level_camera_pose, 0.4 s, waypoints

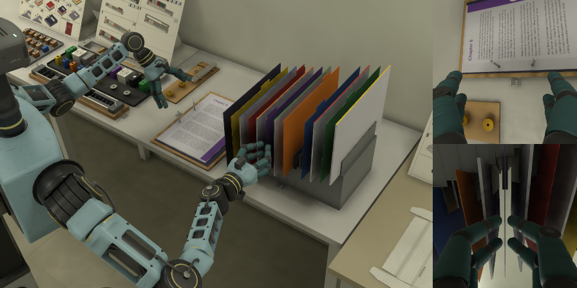R 61 1044 1111, 62 0 79, -79 0 62, 7, tips 19 -11 131, 19 11 131, -19 11 131, -19 -11 131. L -220 1116 1510, 53 84 -15, -60 24 -76, 112, tips 19 66 131, 19 -66 131, -19 -66 131, -19 66 131. Base. Camera 1211, -5 67 74, 100 7 0
R515761528562500579421500562007t500500500i500500500m500500500r500500500 L445779627553584485440524424112t500500500i500500500m500500500r500500500 B500500500

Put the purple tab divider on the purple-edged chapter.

R518761531562500579421500562007i500500499r500499500
